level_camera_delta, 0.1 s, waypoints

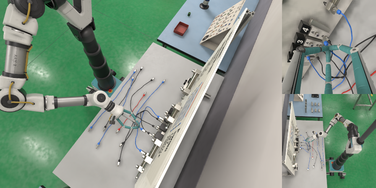R -3 899 172, 71 58 -39, -52 81 27, 0, tips 0 -4 197, 4 3 198, -6 1 198. Base. Camera 1038, 2 92 39, 100 -2 0

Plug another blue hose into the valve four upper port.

R520503498500500500519t500514494i479487489m522491490 B500501500
